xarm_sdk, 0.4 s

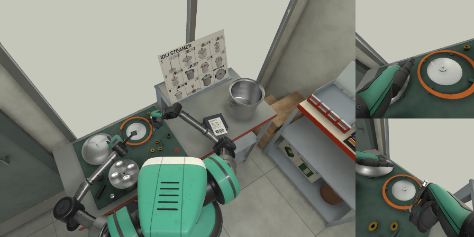R 539 -137 103, -11 33 -94, 96 29 -1, 0, tips 18 35 106, 19 53 108, 6 45 64, -10 42 57, -22 41 52. L 548 55 60, 7 -25 -97, -96 -26 0, 28, tips 56 -104 74, 26 -140 101, 4 -154 102, -17 -145 98, -39 -120 89. Base. Camera -116 91 1252, 46 -28 -84, -52 -86 0
right.set_servo_cartesian([539.4, -137.0, 103.2, -179.4, -20.2, 106.8])
right.set_gripper_position(0)
right.move_thumb(17.7, 34.9, 106.0)
right.move_index(19.3, 53.1, 107.9)
right.move_middle(6.4, 44.8, 64.1)
right.move_ring(-10.4, 41.5, 57.2)
right.move_little(-21.8, 41.2, 51.8)
left.set_servo_cartesian([547.8, 55.5, 59.8, -179.8, -15.0, -74.8])
left.set_gripper_position(246)
left.move_thumb(55.6, -104.1, 73.9)
left.move_index(26.2, -140.1, 101.1)
left.move_middle(4.1, -153.6, 102.1)
left.move_ring(-17.4, -144.7, 97.6)
left.move_little(-39.2, -120.4, 88.5)
base.move(0.0, 0.0, 0.0)

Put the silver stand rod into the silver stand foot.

right.set_servo_cartesian([608.7, -60.3, 95.8, -179.8, -20.0, 108.9])
right.set_gripper_position(1)
right.move_thumb(18.2, 38.1, 104.5)
right.move_index(19.9, 49.6, 106.0)
right.move_middle(6.4, 44.9, 64.1)
right.move_ring(-10.6, 41.7, 57.1)
right.move_little(-21.1, 40.4, 52.3)
left.set_servo_cartesian([547.2, 55.9, 60.3, -179.8, -15.1, -74.8])
left.set_gripper_position(250)
left.move_thumb(55.7, -104.0, 73.9)
left.move_index(26.9, -142.7, 97.3)
left.move_middle(4.8, -153.0, 101.6)
left.move_ring(-17.8, -144.5, 98.3)
left.move_little(-39.7, -122.6, 85.1)
